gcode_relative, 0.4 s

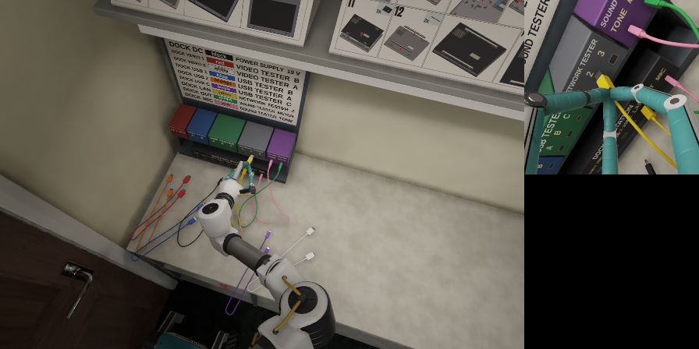R 775 -91 167, 88 3 -47, -47 -2 -88, 0, tips 0 -8 199, 5 1 201, -5 0 200. Base. Camera 300 -313 1097, 44 15 -88, 34 -94 1

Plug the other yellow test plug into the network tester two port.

G91 G1 X1.4 Y0.7 Z-3.5 A-0.5 B1.5 C3.5 S0.3
